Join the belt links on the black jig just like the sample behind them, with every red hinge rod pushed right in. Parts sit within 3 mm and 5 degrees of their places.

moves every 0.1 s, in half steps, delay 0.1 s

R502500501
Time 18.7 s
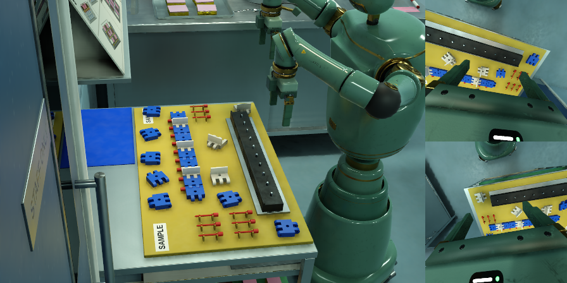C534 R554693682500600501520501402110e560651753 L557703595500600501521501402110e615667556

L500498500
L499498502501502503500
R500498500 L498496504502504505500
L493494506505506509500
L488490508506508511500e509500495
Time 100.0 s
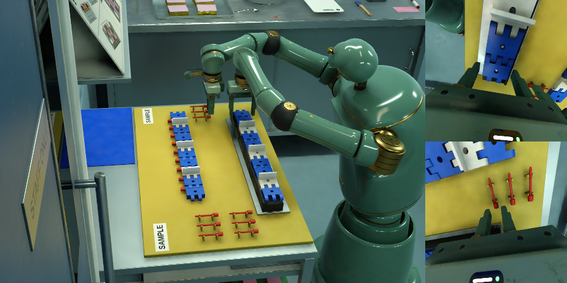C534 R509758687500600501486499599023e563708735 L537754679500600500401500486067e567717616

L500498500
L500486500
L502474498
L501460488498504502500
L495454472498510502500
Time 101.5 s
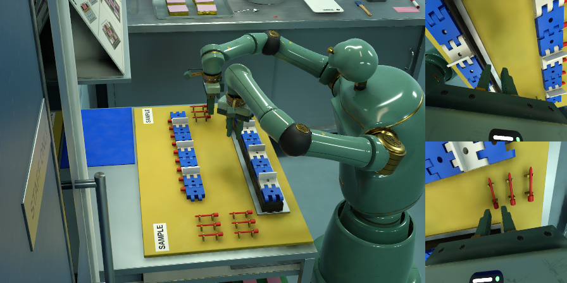C534 R508758687500600500485499599023e563708735 L527745622499600500415499553023e569709566

L479498371500544500500e533498421
L477498373500544498500e535498431
L477498373498546500500
L479500373498546500500
L479504373498544500500
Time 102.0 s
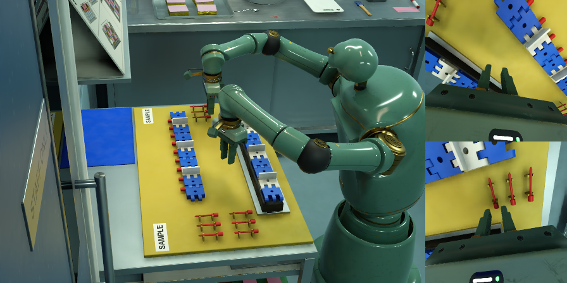C534 R508758687500600500485499599023e563708735 L520745586500600501446499584023e578708548

L477512375498544500500
L477530375498544500500
L481546381500542500500
L484550397500536500500
L487540421498528502500
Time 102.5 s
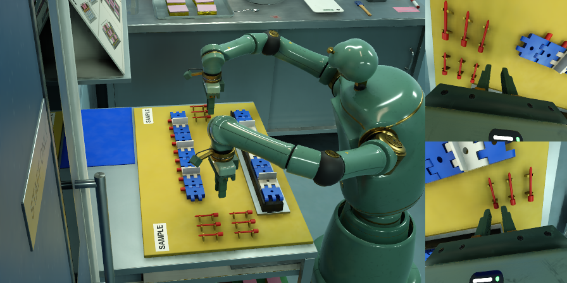C534 R508758687500600501485499599023e563708735 L515754558500600501477499597023e584711539

L492524454498516502500
L497508480
L500500496498502500500
L500498500
hold
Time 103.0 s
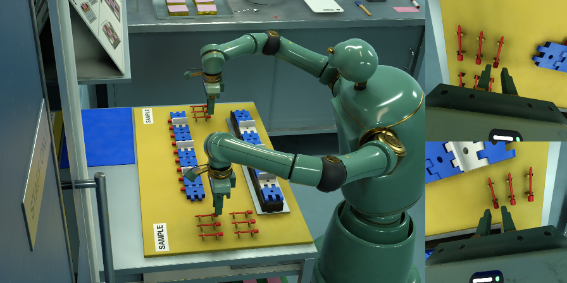C534 R508758687500600501485499599023e563708735 L514757551500600500485500599023e584713538

hold
L502504500
L502510500
L500518498
L500522500
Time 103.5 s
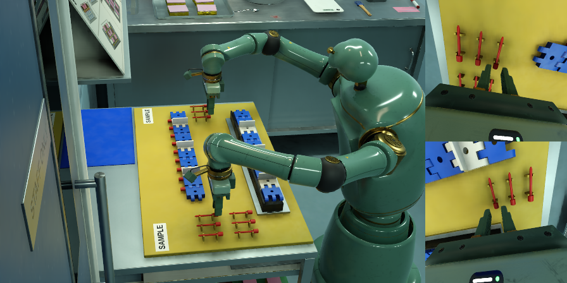C534 R508758687500600501485499599023e563708735 L514759551500600500485500599023e584714538

L502518500
L502512500
L502506500
hold
hold
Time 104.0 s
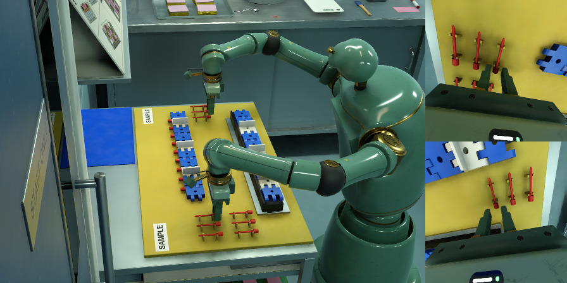C534 R508758687500600501485499599023e563708735 L514763551500600500485500599023e584716537

hold
L502498500502500500477
hold
hold
hold
L500490502
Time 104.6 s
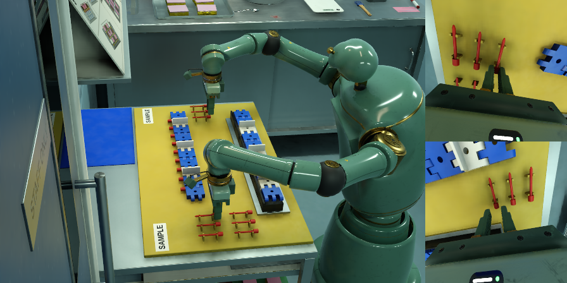C534 R508758687500600501485499599023e563708735 L514763551500600501485499599011e585716537

L500474502
L507450512
L521428527
L538422550
L555436574
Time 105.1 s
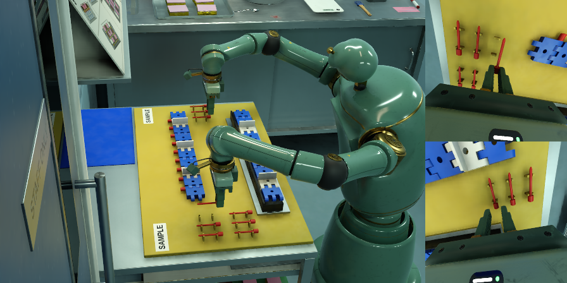C534 R508758687500600501486499599023e563708735 L518749557499600501485499599011e586709538

L568460591500500500500
L576480599
L580494603
L580498605
L580500607
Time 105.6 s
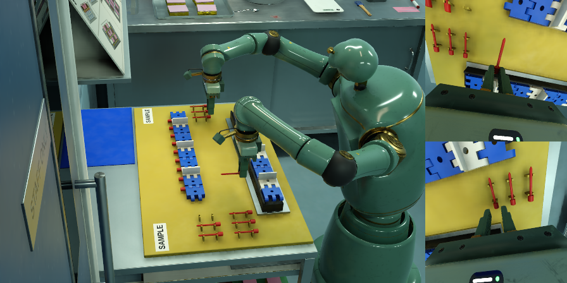C534 R508758687500600501486499599023e563708735 L539744585499600500485500599011e589707536

L580500605
L578500605
L578498605
L580498605
L580500605
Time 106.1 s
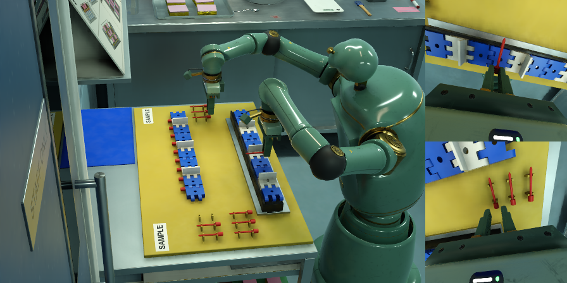C534 R508758687500600501485499599023e563708735 L556744609499600499485501599011e582706544

L572500597504500498500
L563500581
L544502558
L525504533
L511518514
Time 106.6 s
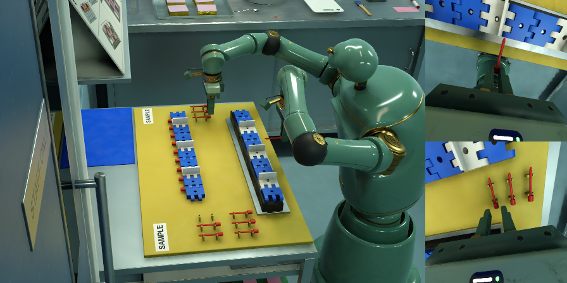C534 R509758687500600501485499599023e563708735 L569745627500600500485500599011e573706557

L506538504
L504550500
L502548500
L502534500
L502516500
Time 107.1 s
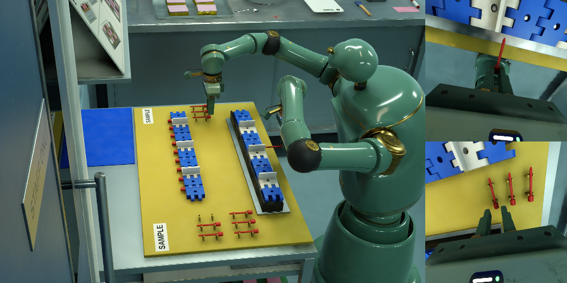C534 R508758687500600501485499599023e563708735 L570755628500600500485500599011e571713556

hold
L500500500
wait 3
R500500502
R500504502 L498500500500500502500
R500508502 L492500500
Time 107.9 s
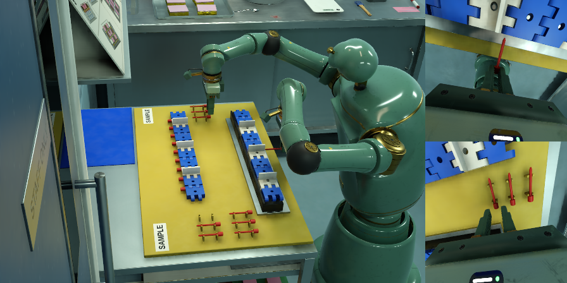C534 R508758688500600501485499599023e563708735 L569756628499600500485500599011e571714556

R502510502 L490500500
R500510500 L490500498
R500510500 L490500498
R502510500 L490498498
R502510500 L490498500
